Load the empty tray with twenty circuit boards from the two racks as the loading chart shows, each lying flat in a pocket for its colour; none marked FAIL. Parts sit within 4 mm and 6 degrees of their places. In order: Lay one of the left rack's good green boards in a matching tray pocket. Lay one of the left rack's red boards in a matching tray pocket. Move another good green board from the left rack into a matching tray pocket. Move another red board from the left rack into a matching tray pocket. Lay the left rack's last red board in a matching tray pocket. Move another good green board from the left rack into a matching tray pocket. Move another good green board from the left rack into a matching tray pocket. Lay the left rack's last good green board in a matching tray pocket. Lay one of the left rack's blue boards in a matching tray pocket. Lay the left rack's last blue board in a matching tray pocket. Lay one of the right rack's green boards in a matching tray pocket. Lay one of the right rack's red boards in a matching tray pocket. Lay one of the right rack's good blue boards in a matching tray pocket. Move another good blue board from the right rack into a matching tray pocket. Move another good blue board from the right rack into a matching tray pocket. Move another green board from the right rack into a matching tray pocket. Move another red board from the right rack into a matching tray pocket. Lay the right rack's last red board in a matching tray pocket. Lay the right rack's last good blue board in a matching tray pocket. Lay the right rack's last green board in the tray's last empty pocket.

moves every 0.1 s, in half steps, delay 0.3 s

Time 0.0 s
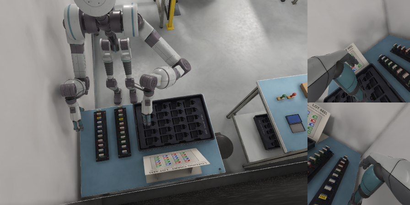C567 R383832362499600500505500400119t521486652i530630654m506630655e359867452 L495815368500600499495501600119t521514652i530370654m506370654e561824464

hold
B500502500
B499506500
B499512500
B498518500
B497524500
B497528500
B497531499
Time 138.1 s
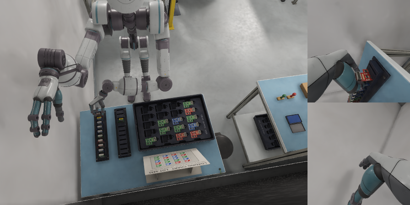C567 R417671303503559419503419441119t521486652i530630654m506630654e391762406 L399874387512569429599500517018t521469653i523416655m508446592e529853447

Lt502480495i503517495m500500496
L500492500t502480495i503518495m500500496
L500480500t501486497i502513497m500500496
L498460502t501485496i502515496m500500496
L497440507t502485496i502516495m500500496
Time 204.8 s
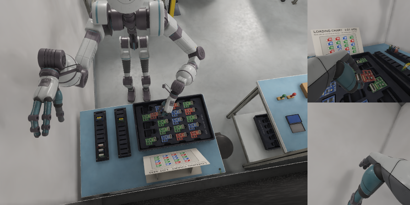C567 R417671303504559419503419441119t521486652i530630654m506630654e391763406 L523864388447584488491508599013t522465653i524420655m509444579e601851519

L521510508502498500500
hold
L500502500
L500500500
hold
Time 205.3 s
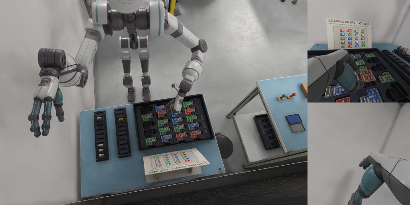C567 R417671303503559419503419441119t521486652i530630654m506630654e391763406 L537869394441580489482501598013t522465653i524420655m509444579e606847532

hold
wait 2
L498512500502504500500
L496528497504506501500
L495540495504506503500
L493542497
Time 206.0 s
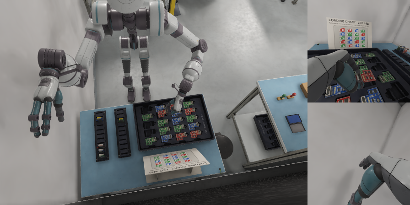C567 R417671303503559419503419441119t521486652i530630654m506630654e391763406 L537870394441580489482501598013t522465653i524420655m509444579e606847532

L492532498502502500500
L494518501
L498506500
hold
hold
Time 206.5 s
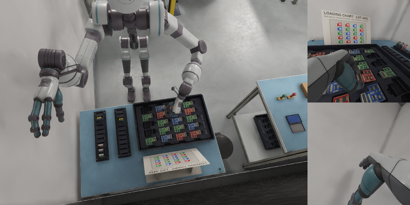C567 R417671303503559419503419441119t521486652i530630654m506630654e391763406 L535879393440580494486498599013t522465653i524420655m509444579e605848531

hold
L500502500t501491498i501509498
Lt500501500i500501500
Li500499500
hold
L500498500t501500500i500499500
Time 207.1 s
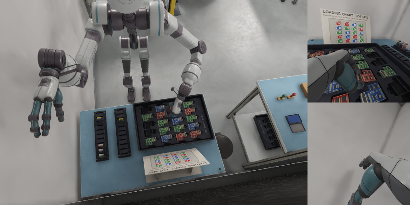C567 R417671303503559419503419441119t521486652i530630654m506630654e391763406 L535880393440580494486498599014t522466653i524419655m509444579e604849530

L500494500t500501500
L500482500t500505500i499495500m500500501
L498470500t500508499i499491499m500501506
L487448493496502497500t500506500i499493500m500500507
L472432487493506493500t500502500i499497500m500500507
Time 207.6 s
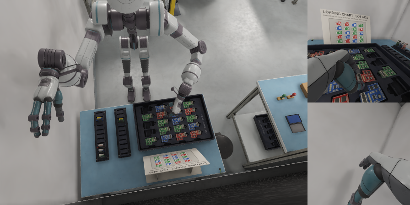C567 R417671303503559419503419441119t521486652i530630654m506630654e391763406 L535879393440580494486498599017t522468653i524417655m509444579e604849530

L442438473489510484500m500500507
L416458461484514477500m500501506
L402476457481518472500m500500503
L402486457481520472500m500500502
L404490459481520472500
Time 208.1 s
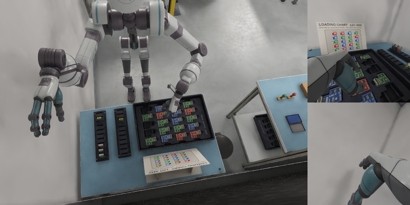C567 R417671303503559419503419441119t521486652i530630654m506630654e391762406 L526865389446584491492505600027t522474653i522410655m509445589e605848523

L406492460481520472500m500501502
L406494460481520472500
L406494460483520472500
L408494460483522472500
L409494462483522472500
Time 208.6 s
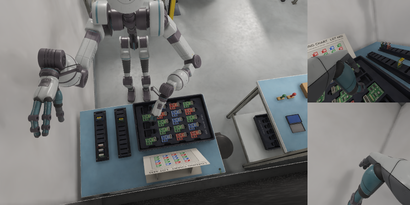C567 R417671303503559419503419441119t521486652i530630654m506630654e391763406 L502862378468593484513521597026t522474653i522410655m509446593e592856500

L411496463483524472500
L411496463483524472500
L415496463484524475500e451484427
L417498466484524475500e452480430
L419496464484526475500
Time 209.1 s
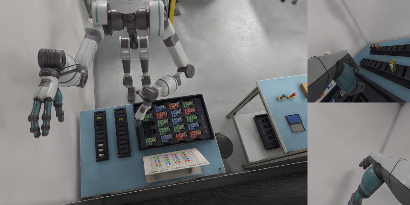C567 R417671303503559419503419441119t521486652i530630654m506630654e391763406 L478861367489596474539529587026t522474653i522410655m509446593e576857478

L417498466486526475500
L419496466486526477500
L421496467484528477500
L425496467484528477500
L425498467486528477500
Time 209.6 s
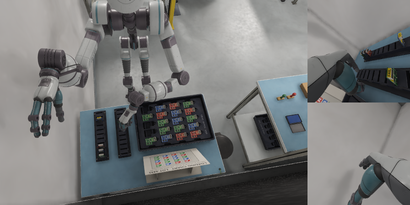C567 R417671303503559419503419441119t521486652i530630654m506630654e391763406 L456860356505592461565526572026t522474653i522410655m509446593e562852459

L424498469486528477500
L426498470486528479500e459460449
L429498468486530479500
L429500466486530479500
L429504466486530479500
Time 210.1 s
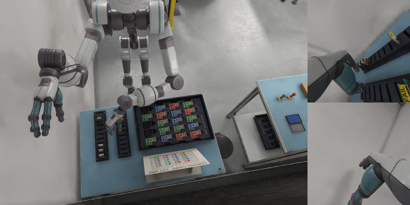C567 R417671303503559419503419441119t521486652i530630654m506630654e391762406 L436859347514584447585517549026t522474653i522410655m509446593e549844444

L431510464485528481500
L433526457487526483500
L440544452488520488500
L463550458493512493500
L489550471
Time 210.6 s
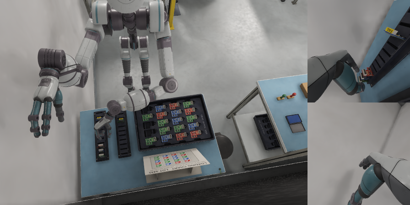C567 R417671303503559419503419441119t521486652i530630654m506630654e391763406 L417861337514573433597504523026t522474653i522410655m509446593e536833432

L503534484
L505520495
L502506498
hold
hold
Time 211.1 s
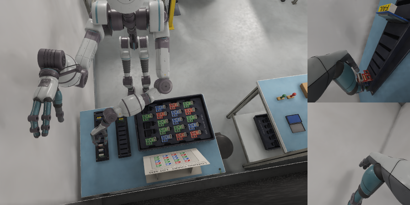C567 R417671303503559419503419441119t521486652i530630654m506630654e391763406 L410871329512569429599499516026t522474653i522410655m509446593e526831429

hold
hold
L500500500
hold
hold
L500502500t500499500i500503500
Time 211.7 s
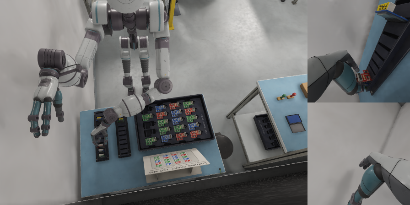C567 R417671303503559419503419441119t521486652i530630654m506630654e391763406 L410872328512569429599499516026t522474653i522410655m509446593e526832429

L500504498t500495500i501506500
L500504498
Lt500496500i501506500
Lt499496500i500506500
Li500506500
Lt500496500i500503500
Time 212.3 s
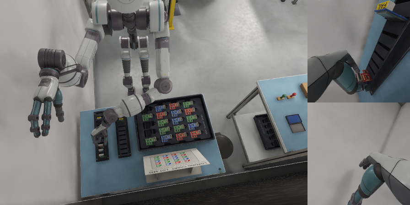C567 R417671303503559419503419441119t521486652i530630654m506630654e391763406 L410872328512569429599499516020t522470653i523414655m509446593e525832429

Li501505499m500500499
Lt501490498i502512497m500500497
Lt502483495i503518494m500501496
L500492500t502482495i503519494m500500496
L500480500t502481495i503520494m500500496
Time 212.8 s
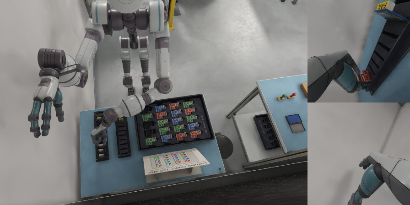C567 R417671303503559419503419441119t521486652i530630654m506630654e391763406 L410872328512569429599499516014t521467654i523419655m509446593e525832429

L500460500t501481495m500500496e507478487
L500442500m500500496
L500418500m500500496
L504408503502500502500
L524404505505494507500m500500496
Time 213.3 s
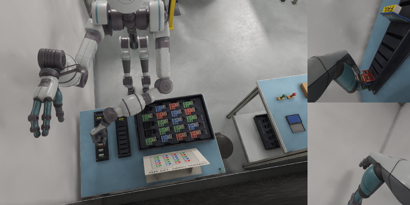C567 R417671303503559419503419441119t521486652i530630654m506630654e391763406 L410867328512569428599499516013t521466653i523420655m509446586e526830428

L545418511510486512500
L559444513515480519500
L566472515516478523500t503481495m500499498e552516518
L568490515518476524500
L568498515518474524500
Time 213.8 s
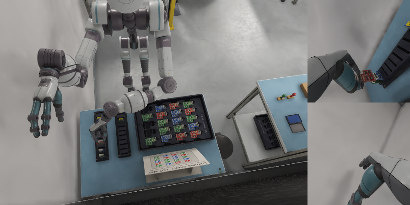C567 R417671303504559419503419441119t521486652i530630654m506630654e391763406 L416844330511573432597505522013t521466653i523420655m509446580e532823425

L566502515517474526500
L566504515518474524500
L566502515518476524500
L568504515518476524500
L570506517518476524500
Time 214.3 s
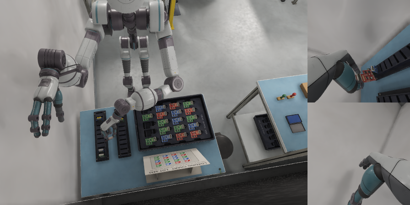C567 R417671303504559419503419441119t521486652i530630654m506630654e391763406 L434842335506585448587522545013t521466653i523420655m509445579e545830432

L568508515518474524500
L568512515518474524500
L566514517516476523500e540528544
L568516515516476523500e540526544
L566518515517474526500e534528545
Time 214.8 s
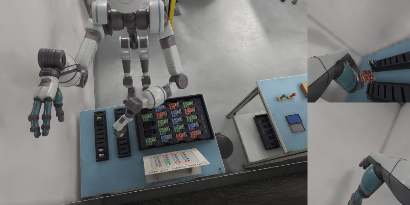C567 R417671303504559419503419441119t521486652i530630654m506630654e391763406 L452844340496593463568530567013t521466653i523420655m509445579e556839442

L566522515518474524500
L566522517518476524500
L564524516518476524500
L564526516518476524500
L564526514518476524500
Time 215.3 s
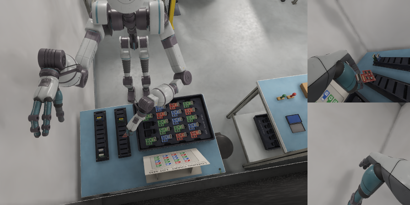C567 R417671303504559419503419441119t521486652i530630654m506630654e391763406 L470849345481595475543531585013t521466653i523420655m509445579e566846455

L564528514518476524500
L566530517518474524500
L564530516518474524500
L562532516518476524500
L562532516516476523500t504481495m500499500
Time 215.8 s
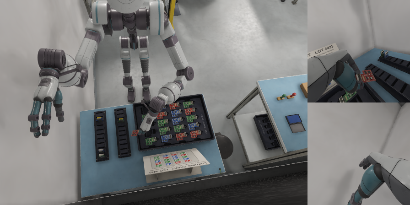C567 R417671303504559419503419441119t521486652i530630654m506630654e391763406 L487856349463592485516522596013t521466653i523420655m509445579e573853469

L564536516516476523500
L562536516516478523500
L560534518513482517500
L554530516508488510500
L537520511505494505500
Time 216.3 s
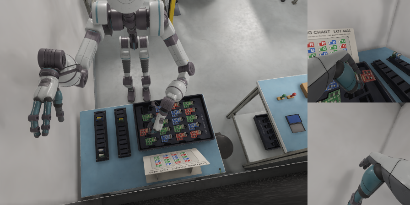C567 R417671303504559419503419441119t521486652i530630654m506630654e391763406 L503864354446583489490507599014t522466653i523421655m509444579e578859483

L518510503
L504504501
hold
L500500500
hold
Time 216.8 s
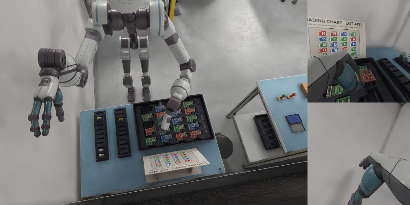C567 R417671303503559419503419441119t521486652i530630654m506630654e391762406 L513869357441580489483501598014t522466653i523421655m509444579e582860492

hold
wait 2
L498514498500504500500
L497528495502508500500
L493538495502508500500
L491540494500506498500
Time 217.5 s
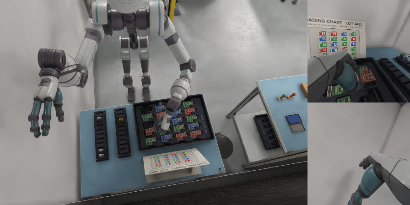C567 R417671303503559419503419441119t521486652i530630654m506630654e391763406 L513870357441580490484501599014t522466653i523421655m509444579e582860492

L492532498
L494518499500500500500
L496508499
hold
hold
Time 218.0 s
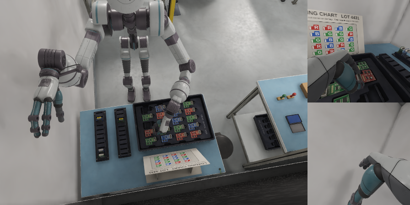C567 R417671303503559419503419441119t521486652i530630654m506630654e391763406 L511879356441581493488500599014t522466653i523421655m509444579e580861491

hold
Lt501490498i501510498
L500502500t501500500i500501500
Lt500501500i500499500
Lt500501500
L500496500
L500492500t500501500i500499500
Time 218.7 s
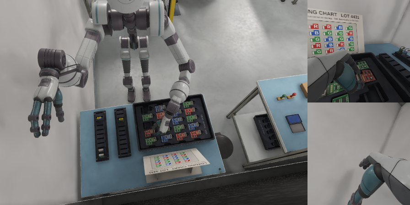C567 R417671303503559419503419441119t521486652i530630654m506630654e391763406 L511879356441580493488500599015t522467653i523419655m509444579e580861491

L500484500t500505500i500495500m500500501
L498472500t500509500i499490499m500501506
L488450498497504495500t500506500i499493499m500502509
L475434493494508491500t499501500m500502509
L454440487487512483500m500500507
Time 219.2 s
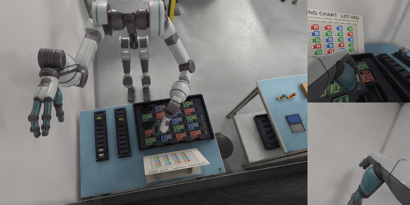C567 R417671303503559419503419441119t521486652i530630654m506630654e391763406 L511878356441580493488500599019t522470653i523417655m509444579e580861491

L434460481484514477500m500500505e483486450
L425476479481518472500
L423482477481518472500
L423490479483518472500
L425492479483520472500
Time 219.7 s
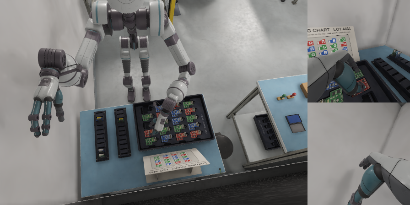C567 R417671303503559419503419441119t521486652i530630654m506630654e391763406 L502865353450586490496509600026t521474653i522410654m509446591e579858482

L426494480483520472500
L426494482483520472500
L426494482483522472500
L428496480483522474500
L428496480484522475500
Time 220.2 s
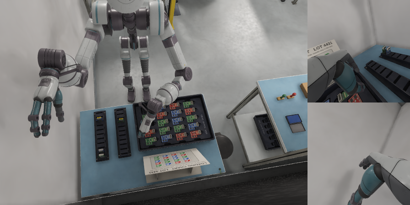C567 R417671303503559419503419441119t521486652i530630654m506630654e391762406 L482862347472594482518523596026t521474653i522410654m509446592e569855468

L430496483484522475500
L430494483484524475500
L432498483484524475500e468472453
L434496483486524475500
L436498484486526475500
